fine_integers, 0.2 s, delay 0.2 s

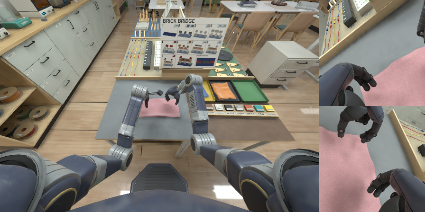R 561 -89 63, -8 -8 -99, 62 77 -11, 49, tips 15 15 124, 23 79 126, 6 79 125, -10 40 66, -21 39 60. L 556 89 55, -6 0 -100, -99 -9 6, 50, tips 15 -14 125, 24 -79 125, 6 -80 125, -10 -40 66, -22 -39 59. Base. Head 0 54. Camera 107 0 643, 58 0 -81, 0 -100 0
56102,-8886,6257,-10308,-29099,1534,4943,1509,1469,12408,2333,7903,12554,628,7920,12503,-1026,4014,6578,-2128,3884,5955,55570,8879,5517,22860,-20926,-602,5015,1492,-1432,12464,2358,-7926,12538,600,-7969,12504,-1035,-4044,6633,-2153,-3947,5933,0,0,0,13,9492

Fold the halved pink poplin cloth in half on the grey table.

54829,-8278,4685,-7009,-30564,69,4952,1514,1461,12408,2330,7909,12551,625,7926,12499,-1034,4014,6499,-2099,3901,5923,54592,8663,3503,23384,-21107,70,5040,1503,-1408,12464,2354,-7931,12536,596,-7975,12500,-1036,-4044,6637,-2132,-3950,5944,3,1,1,16,9491
